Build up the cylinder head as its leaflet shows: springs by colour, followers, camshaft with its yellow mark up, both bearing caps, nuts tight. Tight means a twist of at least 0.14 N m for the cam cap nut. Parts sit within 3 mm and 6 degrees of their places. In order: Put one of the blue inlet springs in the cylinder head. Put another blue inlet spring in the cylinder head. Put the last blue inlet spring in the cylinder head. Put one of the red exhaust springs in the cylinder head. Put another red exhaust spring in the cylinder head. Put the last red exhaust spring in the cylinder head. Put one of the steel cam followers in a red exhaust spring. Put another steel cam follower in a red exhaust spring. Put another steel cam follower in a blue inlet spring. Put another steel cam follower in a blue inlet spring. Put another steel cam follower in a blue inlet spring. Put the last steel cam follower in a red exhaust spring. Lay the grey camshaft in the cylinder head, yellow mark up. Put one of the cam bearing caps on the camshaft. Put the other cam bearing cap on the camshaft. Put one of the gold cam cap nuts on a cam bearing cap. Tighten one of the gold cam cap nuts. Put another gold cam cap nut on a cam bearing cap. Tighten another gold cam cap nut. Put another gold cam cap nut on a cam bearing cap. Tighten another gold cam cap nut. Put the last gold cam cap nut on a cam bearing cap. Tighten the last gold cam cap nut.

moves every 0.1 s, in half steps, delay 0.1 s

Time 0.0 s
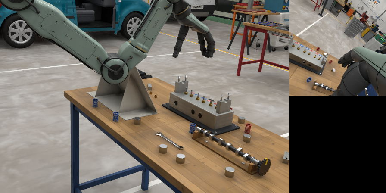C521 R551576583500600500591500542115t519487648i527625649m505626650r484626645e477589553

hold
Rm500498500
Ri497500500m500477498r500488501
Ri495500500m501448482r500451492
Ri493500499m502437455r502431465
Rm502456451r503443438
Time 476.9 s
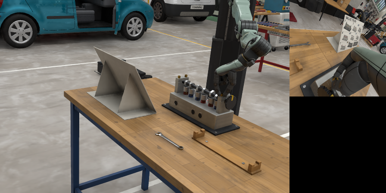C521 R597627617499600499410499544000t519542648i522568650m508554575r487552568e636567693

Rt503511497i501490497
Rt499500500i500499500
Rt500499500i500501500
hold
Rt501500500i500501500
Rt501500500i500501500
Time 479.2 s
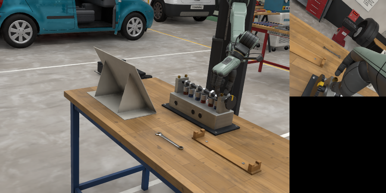C521 R596627617500600500414500450009t520536649i521576650m508552590r487548579e633602714

R500502500500434500500
R498502499501434498500
R500502500499434497500
R500500500499434497500
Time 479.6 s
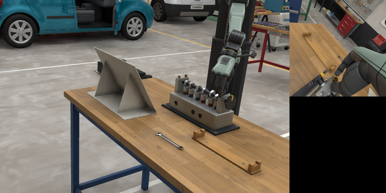C521 R596627617499600500449500414009t520537649i521576650m508552590r487548579e628606720

R500500500501434498500t499499499
R499500497501434498500
R499502497499434497500
R501502498499432497500
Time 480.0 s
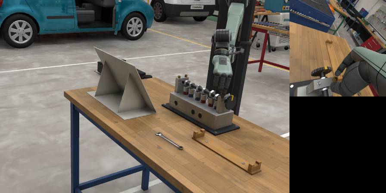C521 R596627616499600500497500400009t519536648i521576650m508552590r487548579e620605720

R500500500501432496500
R500498500501434496500
R500500500501436498500
R500500500501440498500
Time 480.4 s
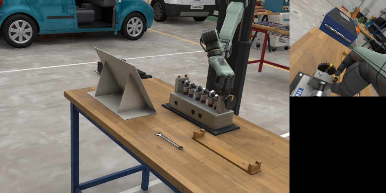C521 R596627616500600500547500412010t519536648i521576650m508552590r487548579e612596715

R500498500501444498500
R500498500501450498500
R500498500500456500500
R500498500500464500500
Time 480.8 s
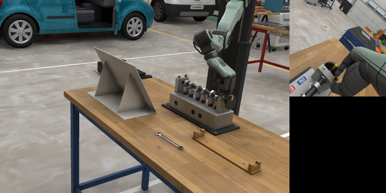C521 R597627615500600500580500439010t519536648i521576650m508552590r487548579e606581707

R501498503502472501500
R501498503500484500500
R500498500500494500500
hold
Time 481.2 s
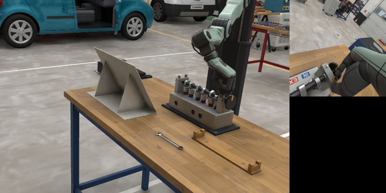C521 R597627616500600500591500458010t519536648i521576650m508552590r487548579e604567702

hold
R502502501
R503502499t500503500i500496500
Rt500504500i500495500
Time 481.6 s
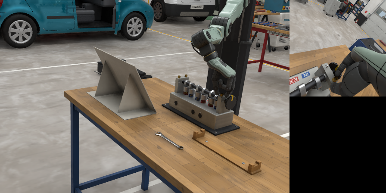C521 R597627616500600500591500458010t519536648i521576650m508552590r487548579e604566702

Ri500495500
Rt500503500i500495500
Rt500503500i500495500
Rt500498500i501495500
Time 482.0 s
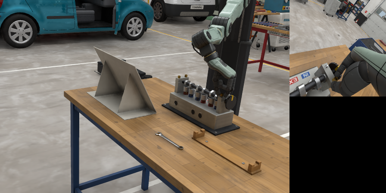C521 R597627615500600500591500458003t519539648i521571650m508552590r487548579e604566701

R500500500500502500500t501503499i501495498
R500500500500510500500t501512496i502488495m500500497r500501498
R497502501500518500500t502520494i503481492m500499496r500500496
R497500501500528500500t503522493i504479491
